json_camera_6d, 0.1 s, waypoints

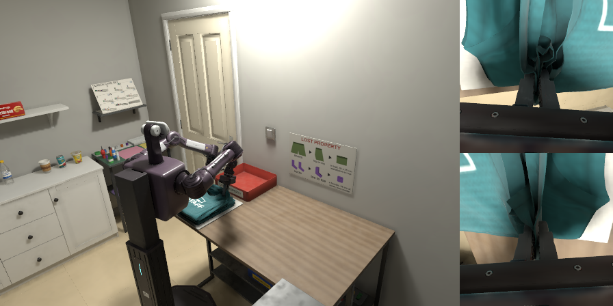R -32 264 1959, -19 97 15, 70 2 72, 6. L -161 220 2086, -19 97 15, -70 -3 -71, 7. Base. Camera 1100, -7 -92 -39
{"right": {"position": [-0.032, 0.264, 1.959], "rotation": [-0.692, -0.238, 0.681, 0.697, 0.022, 0.716], "gripper": 0.006}, "left": {"position": [-0.161, 0.220, 2.086], "rotation": [0.688, 0.236, -0.687, -0.701, -0.027, -0.712], "gripper": 0.007}, "base": [0.000, 0.000, 0.000]}

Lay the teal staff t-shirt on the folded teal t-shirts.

{"right": {"position": [-0.028, 0.269, 1.961], "rotation": [-0.694, -0.238, 0.679, 0.696, 0.017, 0.718], "gripper": 0.006}, "left": {"position": [-0.157, 0.225, 2.089], "rotation": [0.695, 0.239, -0.678, -0.695, -0.019, -0.719], "gripper": 0.005}, "base": [0.000, 0.000, 0.000]}
